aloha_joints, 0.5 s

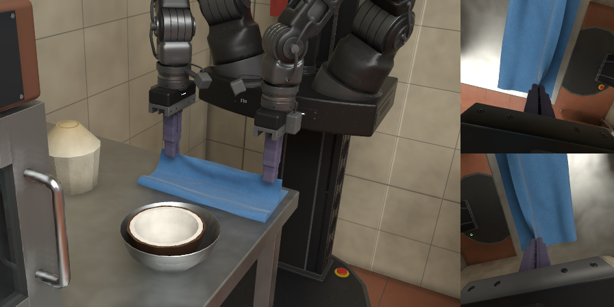R joints -6 26 5 127 -39 37 -47, 413 -132 49, 1 0 -100, 100 1 1, 2. L joints -19 28 -3 126 -34 34 -44, 410 93 50, 3 0 -100, -100 -1 -3, 2. Torso joints 561. Camera 1314 420 532, -83 -38 -42, -44 90 6
[-0.333, 0.496, -0.051, 2.200, -0.587, 0.601, -0.764, 0.02, -0.103, 0.456, 0.082, 2.210, -0.676, 0.638, -0.826, 0.02, 0.561]

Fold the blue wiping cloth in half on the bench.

[-0.362, 0.545, -0.088, 2.278, -0.634, 0.502, -0.689, 0.00, -0.137, 0.490, 0.028, 2.303, -0.759, 0.534, -0.727, 0.00, 0.561]
